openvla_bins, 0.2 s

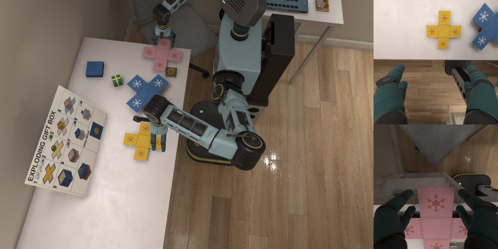R -128 -467 1577, -2 36 93, 99 14 -3, 84, tips 19 -50 131, 19 50 131, -19 50 131, -19 -50 131. L -99 31 1084, -2 37 93, 12 -92 37, 112, tips 19 66 131, 19 -66 131, -19 -66 131, -19 66 131. Base. Camera 2118, 2 -37 -93

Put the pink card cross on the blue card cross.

128 127 129 128 128 128 192 128 128 128 128 128 128 128 128 128 128 128 128 128 128 128 128 128 128 255 128 128 128 128 128 128 128 128 128 128 128 128 128 128 128
